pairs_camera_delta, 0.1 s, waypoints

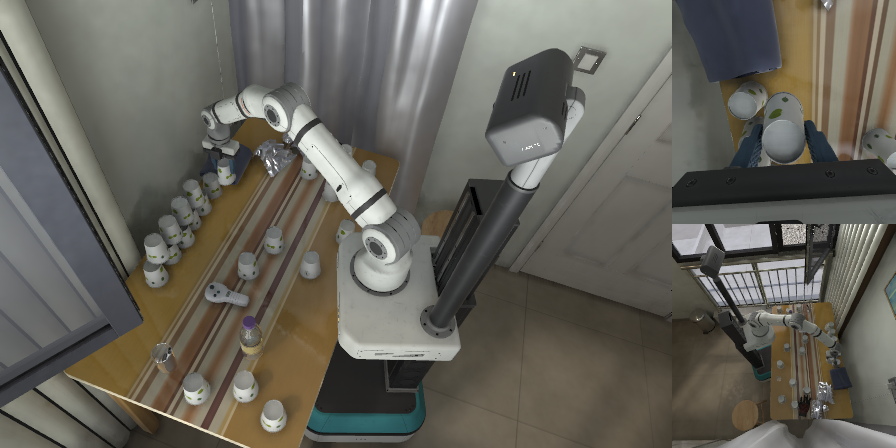R -384 -195 1545, -8 61 79, 95 28 -12, 50. Base. Camera 1297, 9 -61 -79

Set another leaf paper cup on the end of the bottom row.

position x=-42 y=+1 z=-7 rotation rx=-0.5 ry=-0.8 rz=-0.2 grip=-2 | base forward=-1 left=+0 turn_left=+0.0
